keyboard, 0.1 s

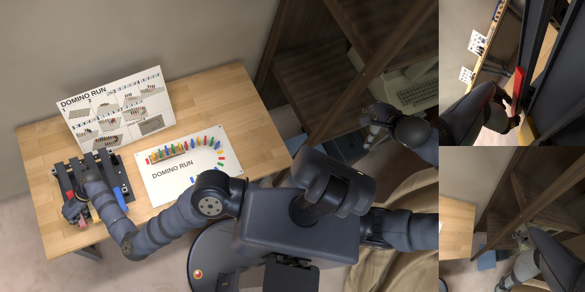R 513 884 446, 0 100 0, 19 0 98, 96, tips 15 -12 123, 21 106 124, 4 106 125, -13 107 122, -28 104 102. L -412 1413 271, 15 92 -35, 92 0 40, 10, tips 15 -29 124, 15 -64 125, 6 -44 72, -10 -40 63, -21 -39 57. Base. Camera 1470, 8 92 39, 100 -9 0

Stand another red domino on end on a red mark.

L> d2 r5 s2 i1 e1 x10 middle 0 0 -1 ring 0 0 -1 little 0 -1 -1
